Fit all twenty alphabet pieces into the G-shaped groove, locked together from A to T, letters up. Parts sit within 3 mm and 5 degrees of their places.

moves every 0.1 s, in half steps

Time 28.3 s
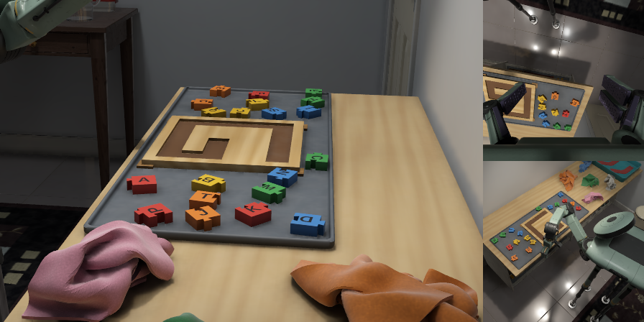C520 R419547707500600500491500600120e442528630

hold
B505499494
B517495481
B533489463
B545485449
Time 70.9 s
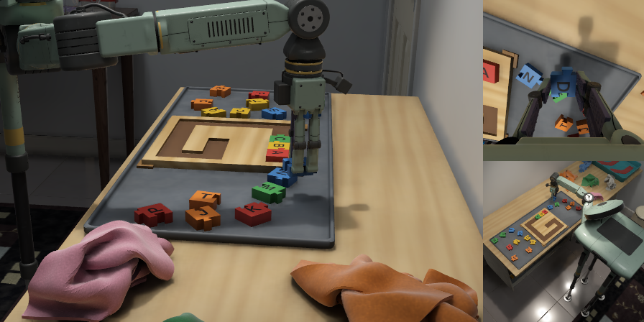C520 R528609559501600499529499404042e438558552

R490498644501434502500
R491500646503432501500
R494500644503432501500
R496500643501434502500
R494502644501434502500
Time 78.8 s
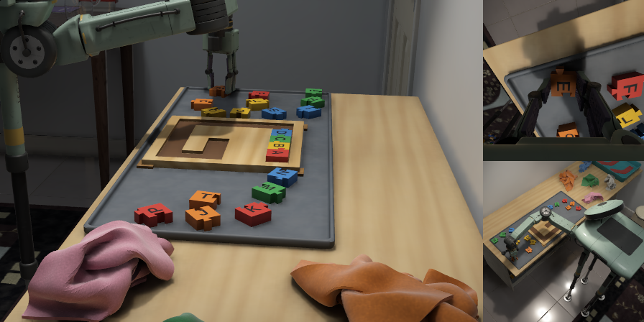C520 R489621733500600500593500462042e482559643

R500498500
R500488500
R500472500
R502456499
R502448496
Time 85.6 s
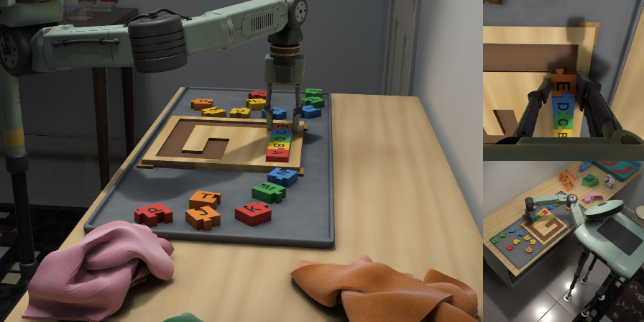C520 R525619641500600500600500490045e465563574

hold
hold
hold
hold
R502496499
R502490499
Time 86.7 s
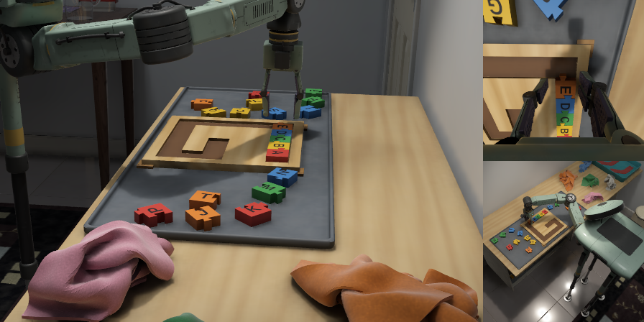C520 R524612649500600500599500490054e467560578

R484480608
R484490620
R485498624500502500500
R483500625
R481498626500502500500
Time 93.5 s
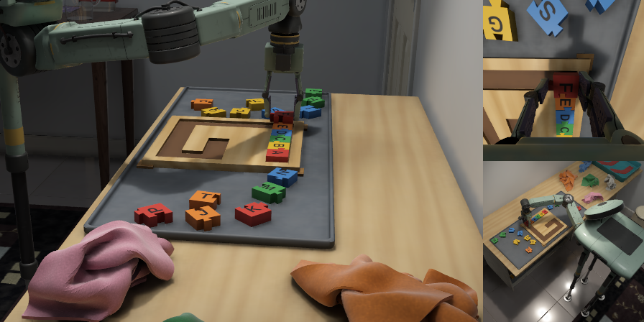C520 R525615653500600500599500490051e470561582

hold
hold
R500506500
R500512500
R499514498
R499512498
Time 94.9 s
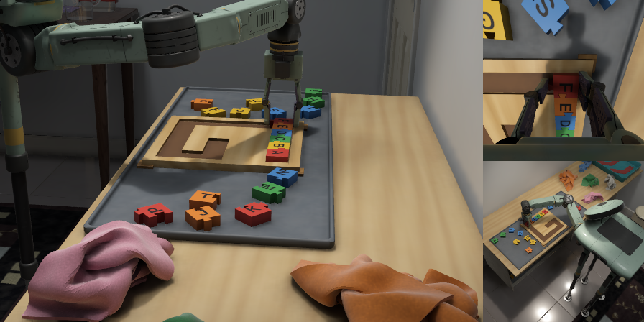C520 R525619653500600500599500490051e470563581

hold
hold
hold
hold
hold
R500496500
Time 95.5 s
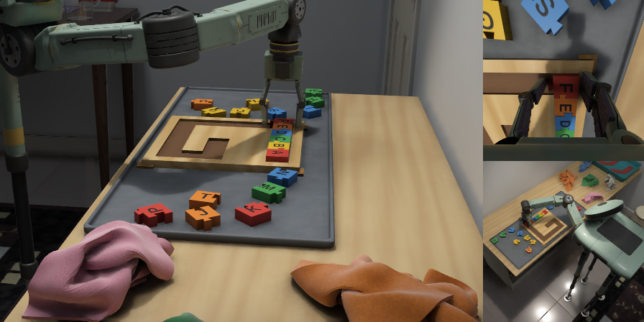C520 R525619653500600500599500490063e470563581

R500490500
R498482504
R495474508
R485470518500502500484
R471468537500504500500
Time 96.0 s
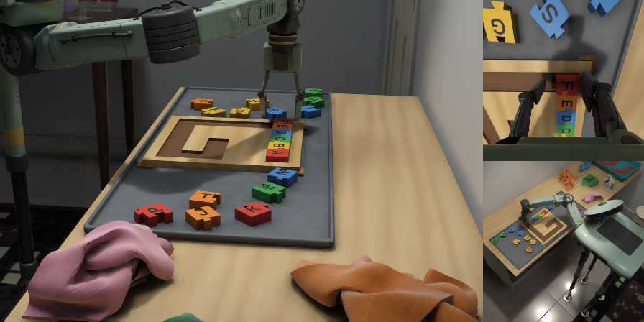C520 R524614654500600500599500489063e470560582

R453474557500504500500
R437484574500506500500
R430500578500506500500e516498530
R429510579500506500500
R440518567
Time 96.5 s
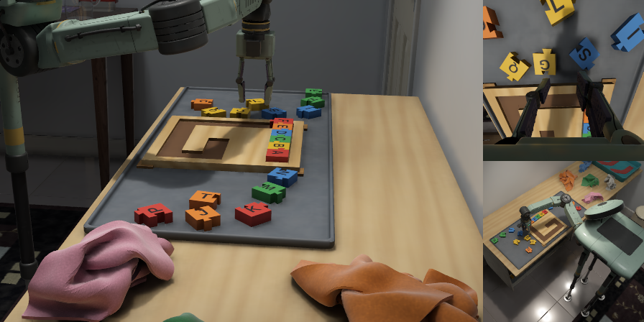C520 R508612673501600500599499484047e474558589

R458520549501504502500
R474518530
R487516517
R497510507
hold
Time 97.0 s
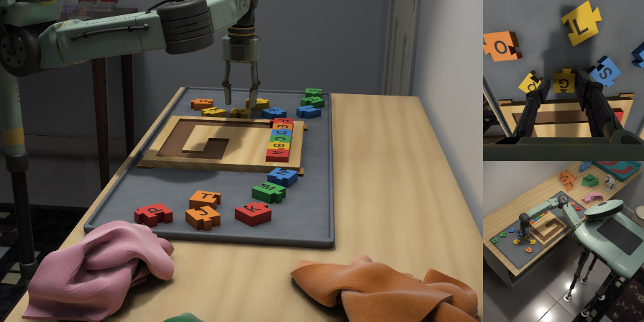C520 R502616680500600500598500483047e476559594

hold
hold
R500508500
R500514500
R500520500
R501518502
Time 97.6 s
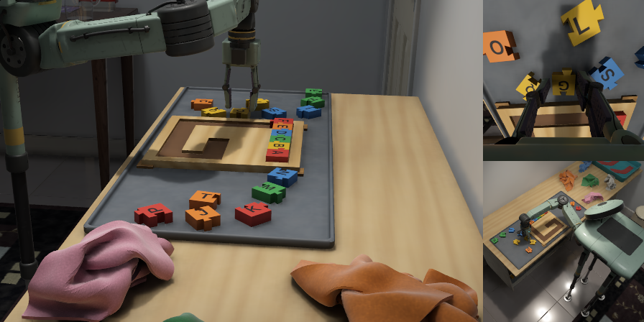C520 R502619680500600500599500483047e476560594

R501514502
R501510502500502500486
R500506500
R500504500
hold
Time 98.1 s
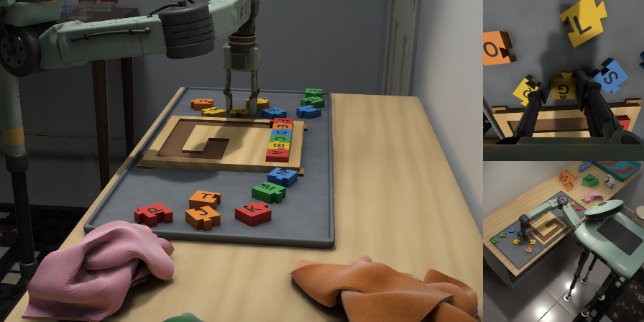C520 R502621681500600501598500482043e476561594

hold
hold
hold
hold
R500500500
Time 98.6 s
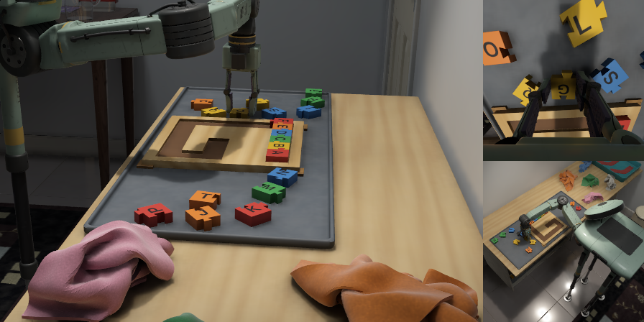C520 R502621681500600500598500482042e476561594

R500490500
R502474499
R503456498
R504446495
R505452490
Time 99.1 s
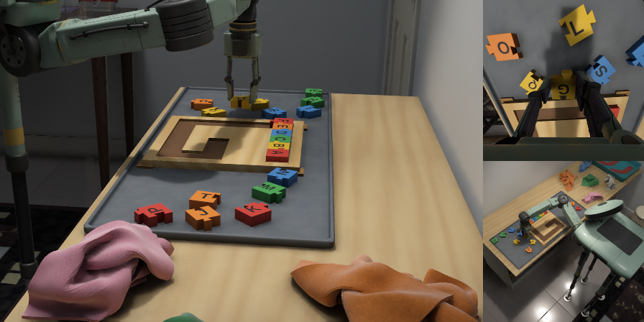C520 R503612680500600501598500482042e476557594

R505464485
R505480490
hold
hold
hold
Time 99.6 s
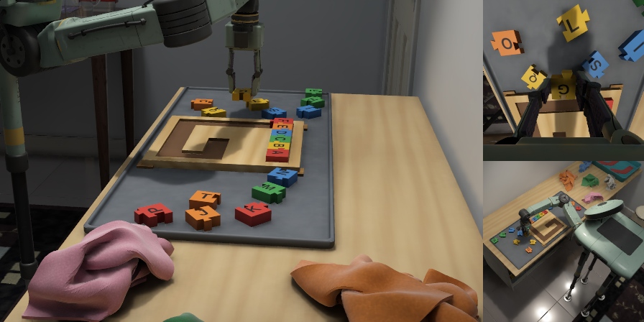C520 R504608678500600501598500482042e475555593

R501500497500494500500
R501500495500488500500
R504500484500470500500
R509498473500452500500
R515500463500434500500
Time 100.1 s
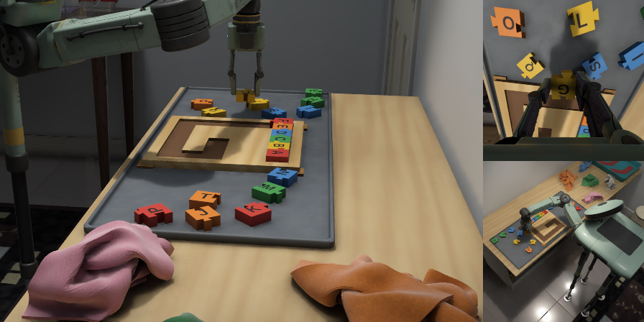C520 R505608674500600501600500508042e474556590

R518502456500420500500
R517502452499412498500
R517500452499410498500
R517502452498412501500
R518508454498412501500
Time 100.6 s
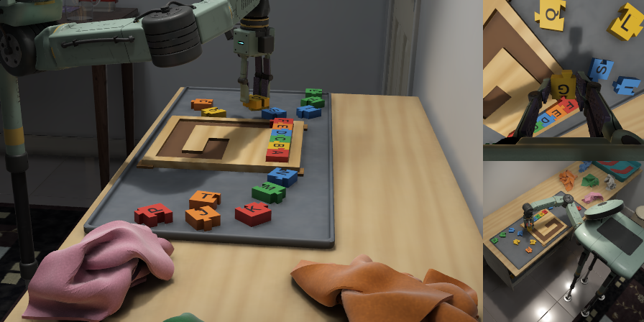C520 R510608662500600500565500576042e471562582

R517512455500412500500e481496472
R513512459500420500500e482494474
R511512468499438498500e487506480
R508514479499456498500e494516487
R504512488500476500500e496506493
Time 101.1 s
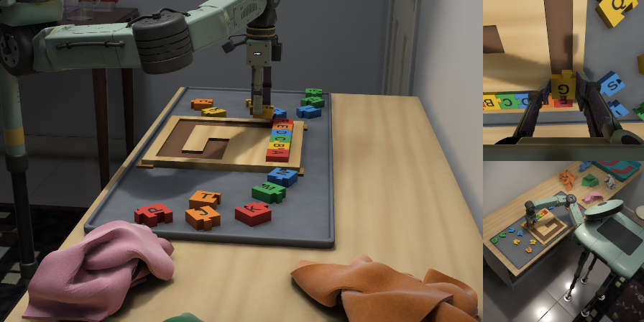C520 R513612653500600500513500599042e467564576

R501508495500490500500e498502497
hold
hold
hold
R501502502
R501504502
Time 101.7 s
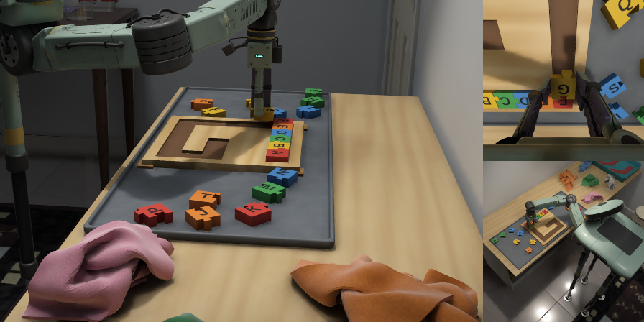C520 R513613653500600500511500599042e467564576

R500508500
R500510500
R500508500
hold
hold
hold
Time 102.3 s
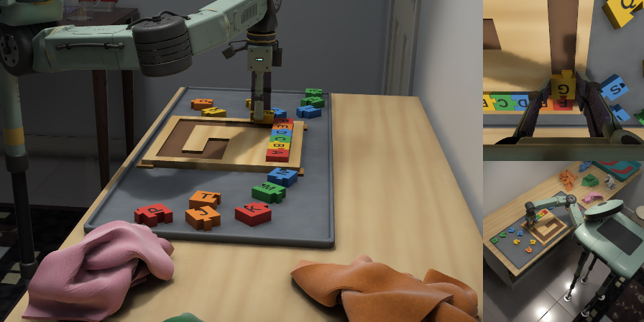C520 R513614653500600500511500599042e467565576

R500506500
R502512499
R503514501
R501512502
R501512502
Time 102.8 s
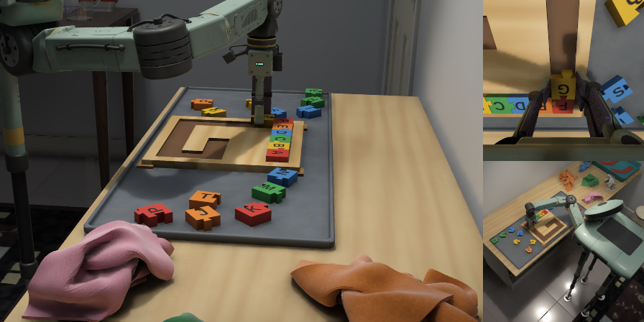C520 R513617653500600500511500599042e467566576

R500512500
R500510500
hold
hold
R500502500500500500515
R500502500500500500512
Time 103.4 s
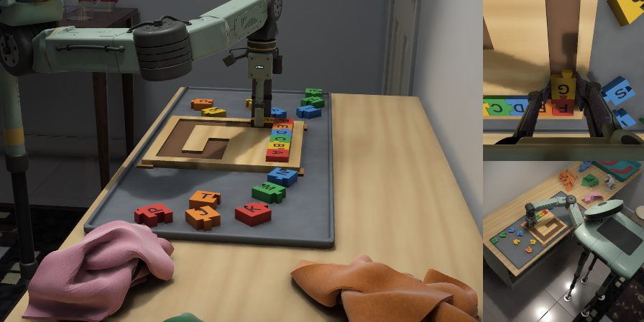C520 R513619653500600500511500599043e467567576

hold
hold
hold
hold
R500496500
R498490501
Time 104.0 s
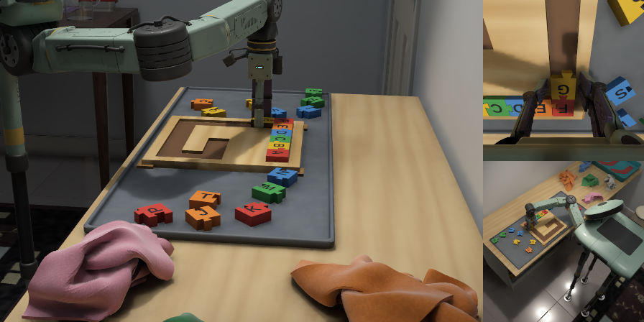C520 R513619653500600500511500599054e467567576

R502484503500502500500
R506476506500506500500
R513470518500522500500
R524468535500546500500
R536474555500570500500
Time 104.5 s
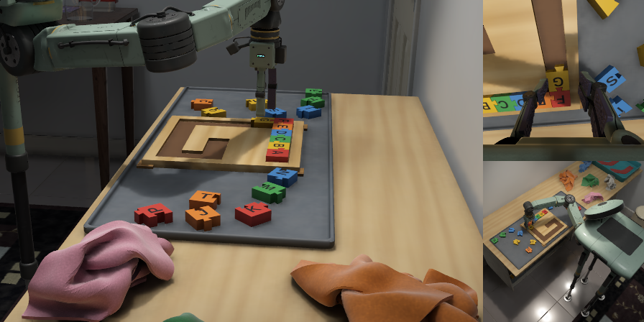C520 R516612657500600500527500596054e469563580

R547482572500590500500
R553490583500600500500
R557496585500604500500
R558500587501606497500
R559502588501608497500
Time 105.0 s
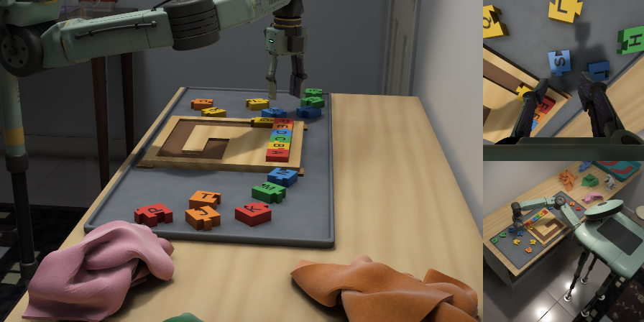C520 R529610677499600500591501541054e479558603

R557504589501608497500
R555508586501606497500
R553512583501604497500
R553516583501600497500
R547520572499586498500
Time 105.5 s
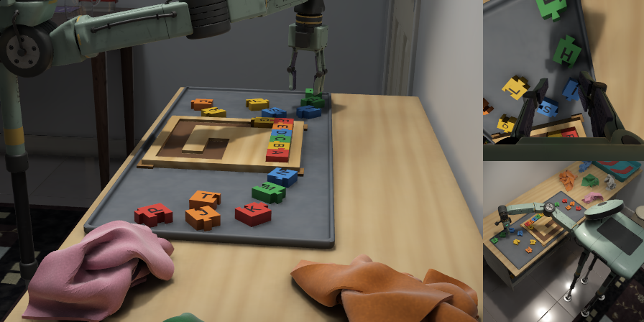C520 R543612699499600500587501450054e483559633

R533522555499564498500
R520520532501540497500
R510516513501520497500
R505508504
hold
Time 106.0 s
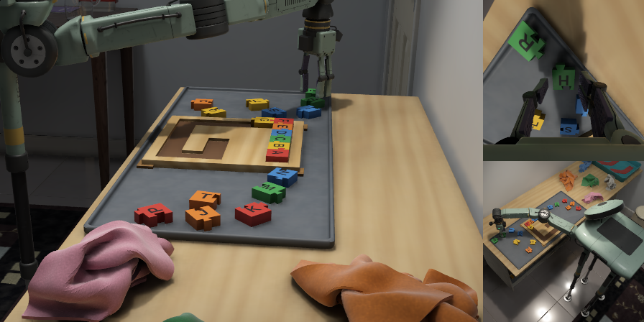C520 R548616707500600500565500424054e482562646

hold
hold
R502508499
R502516499
R502522499
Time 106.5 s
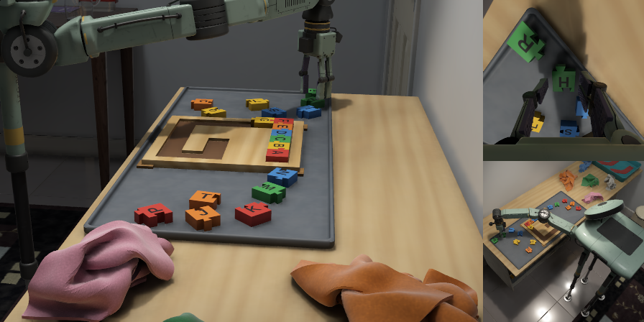C520 R549617707500600500565500424054e482563646

R500522500
R500518500
R500510500500500500479
R500504500
R498502501
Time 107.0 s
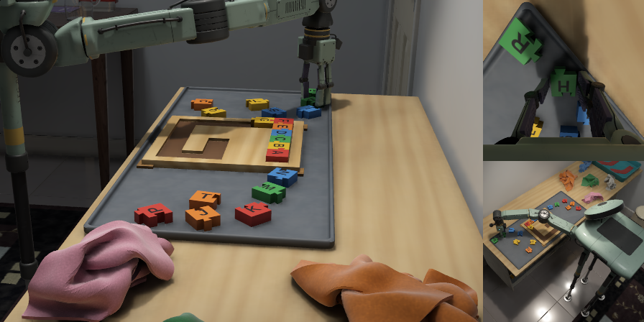C520 R549621707500600500565500424047e483564646

hold
hold
hold
hold
hold
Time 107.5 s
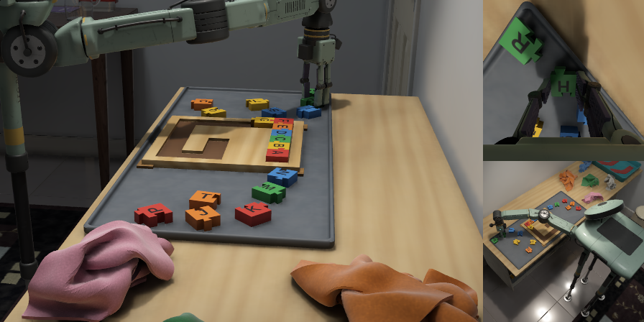C520 R548621707500600500565500424042e483564646

R500500500
R500488500
R502472499
R499454498
R495446496
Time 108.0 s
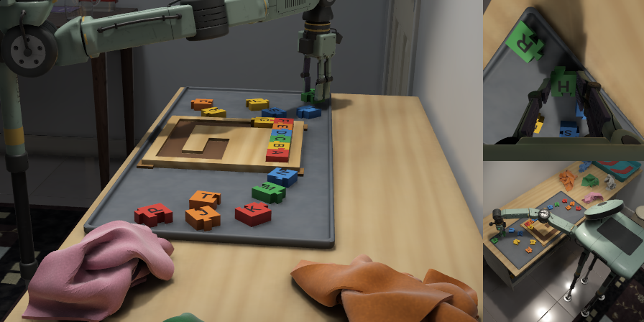C520 R548616707500600500565500424042e482562646

R492450491
R490462487
R493480488
hold
hold
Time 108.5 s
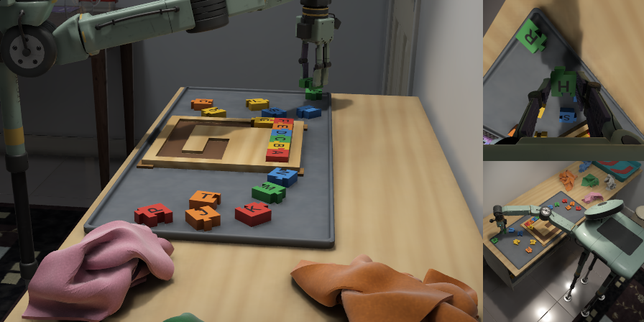C520 R547608705500600500565500424042e482558643

hold
hold
R496500498500496500500
R493500493500488500500
R484500477500470500500
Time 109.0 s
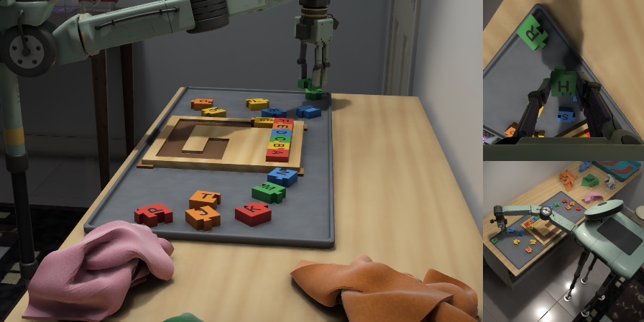C520 R546608704500600500570500429042e482558641

R472502461500452500500
R456502447500432500500
R445502437501418502500
R441500431501410502500
R441498431499408503500
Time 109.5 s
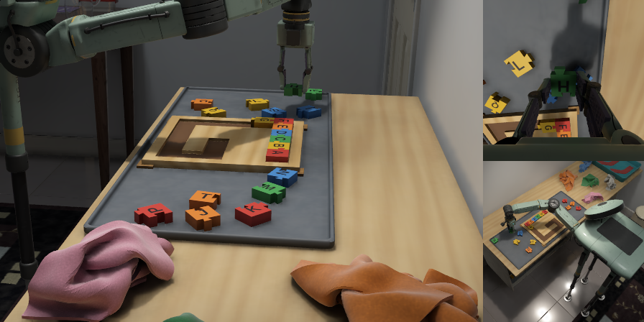C520 R533609689501600501599499489042e482556617

R442498432499410503500
R443500434499410503500
R439500432499408503500e477514416
R438500430498408501500e473518418
R441502431498410501500
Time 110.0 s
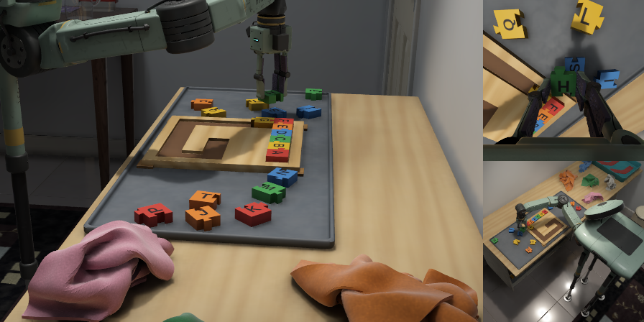C520 R518608671501600501577498564042e476558594

R443504429499408503500
R445508433499412503500
R449512440498418501500
R459514452498436501500
R470516467498454504500
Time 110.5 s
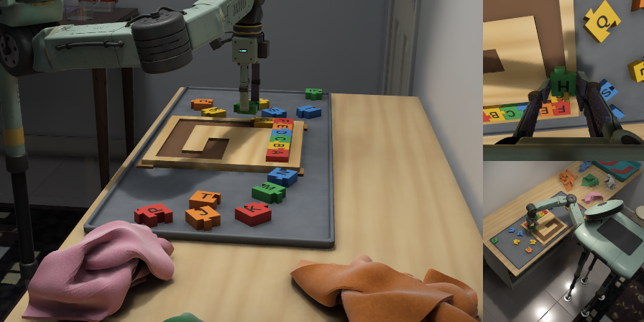C520 R505611656501600501518499598042e467563576

R484514482499474503500
R495510491
R501504497500498500500
hold
R500500500
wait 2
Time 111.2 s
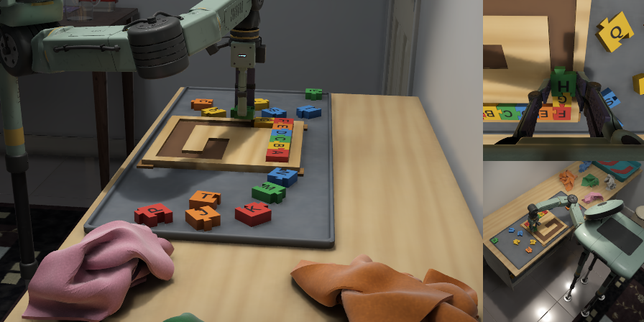C520 R503613654500600500510500599042e465565574

R501502497
R501504497
R501510497
R501512497
R501508497
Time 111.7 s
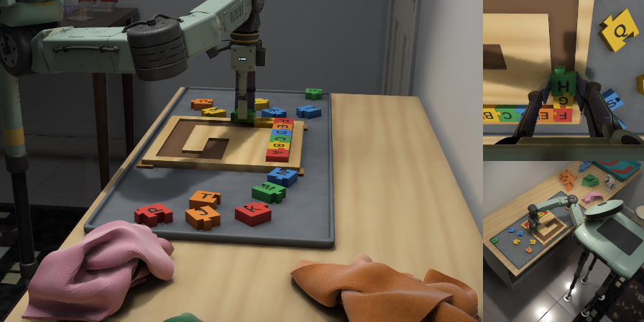C520 R504615654500600500511500599042e465566573

hold
hold
R499506498
R501512497
R501514497
R500514500
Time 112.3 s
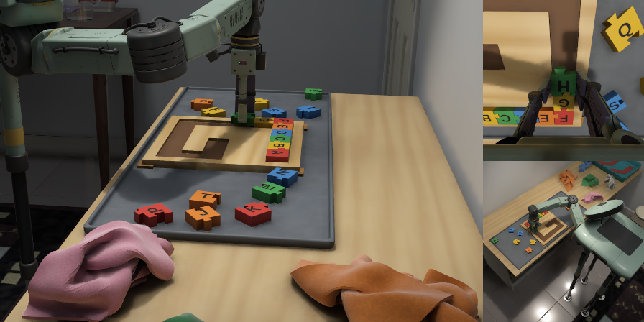C520 R504617653500600500511500599042e465567573

R500514500
R500514500
R500508500
R500504500
hold
hold
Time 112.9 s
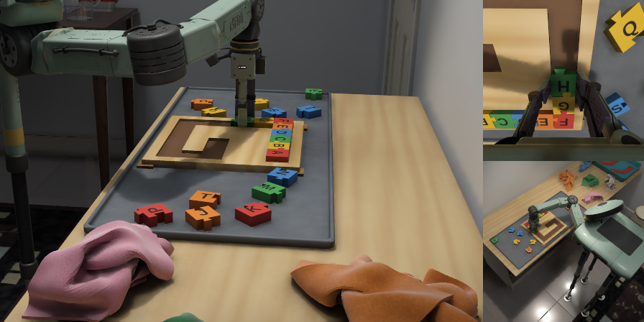C520 R504619653500600500511500599042e465568573

R500504500500500500515
R500504500500500500512
hold
hold
hold
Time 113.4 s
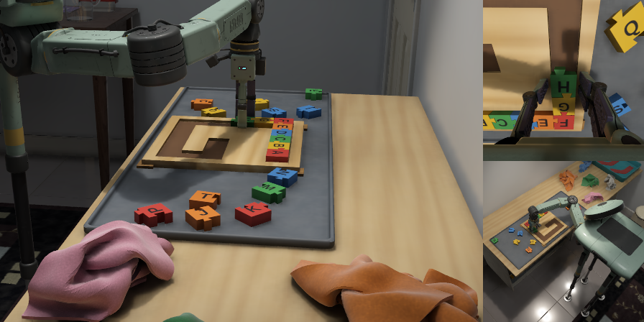C520 R504619653500600500511500599054e465568572

hold
R500496500
R500490500
R501482502500502500500
R505476504500506500500
R513470511500520500500
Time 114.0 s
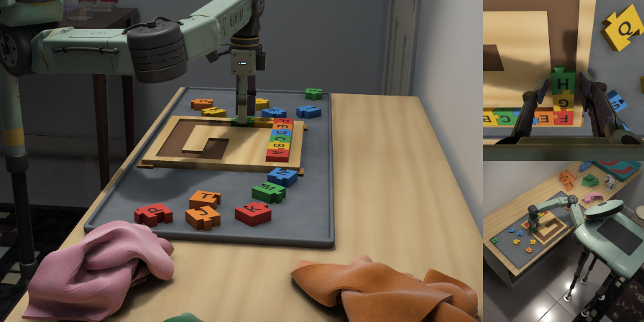C520 R504616654500600500512500599054e465567573

R523468519500540500500
R532472530500560500500
R541480536500576500500
R547490542500586500500
R552498543500590500500
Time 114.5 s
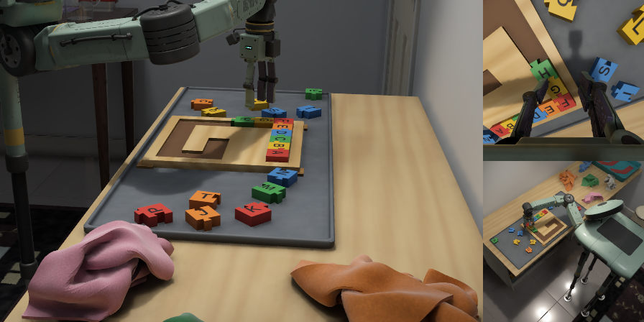C520 R513610662500600500564500577054e471560583

R553502545500590500500
R555502544501590497500
R555502544501592497500
R555502544501592497500
R555502544500592500500
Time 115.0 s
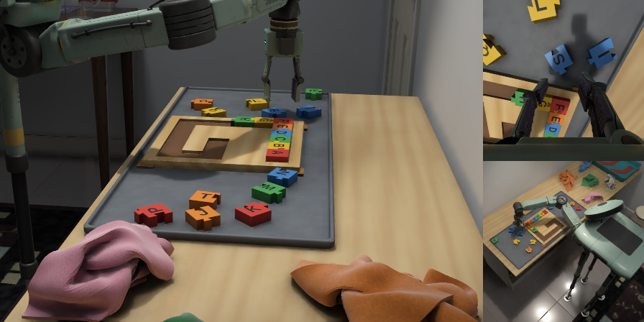C520 R527610673500600500600500506054e477557598

R554504542500590500500
R551508541501590497500
R548514541501586497500
R540518534499572498500
R533522527499556498500
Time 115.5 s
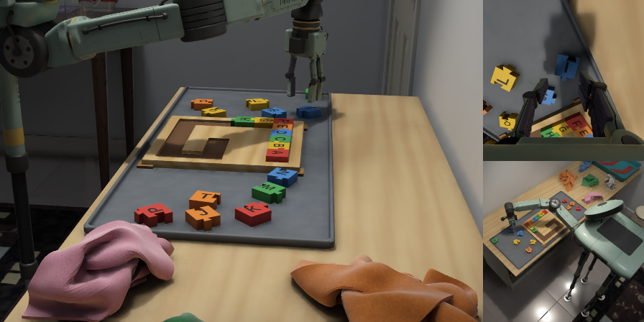C520 R540613684499600500575500434054e482557615

R519520516501534497500
R510516508501516497500
R504510502
R503504501500500500500
hold
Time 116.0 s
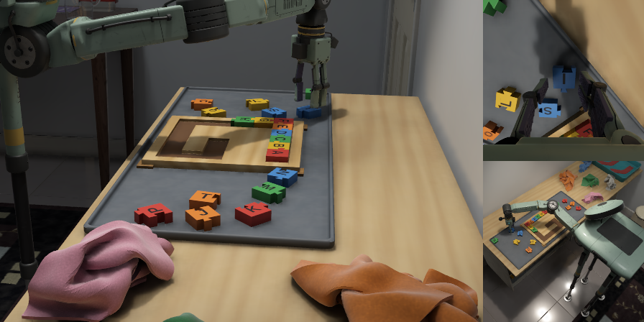C520 R543616686500600500564500423055e483559619

hold
hold
R499508498
R499516498
R500520500
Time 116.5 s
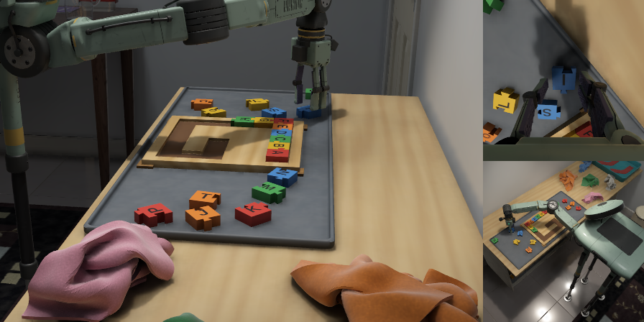C520 R543618686500600500564500423054e483560618

R500518500
R500514500
R502510499500502500479
R500506500
R500504500
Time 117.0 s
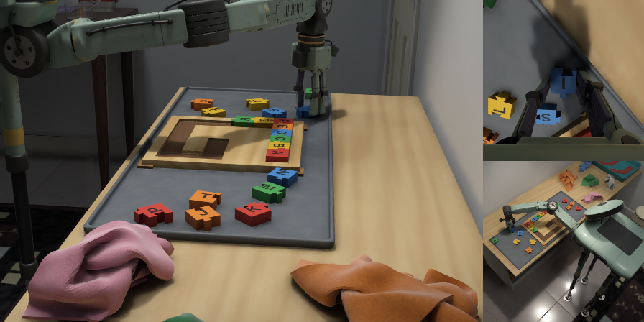C520 R543621686500600500564500423044e483561618

hold
hold
hold
hold
hold
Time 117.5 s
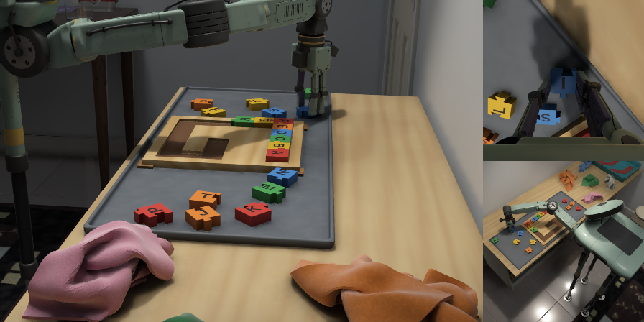C520 R543621686500600500564500423042e483561618

hold
R499488498
R497474499
R496456498
R495446496
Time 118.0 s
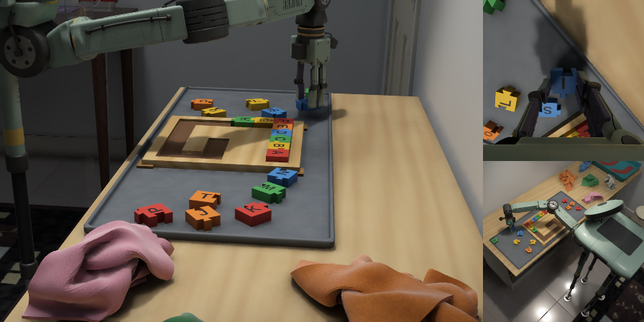C520 R543615685500600500564500423042e483559618

R490450492
R486464492
R490482495
hold
hold
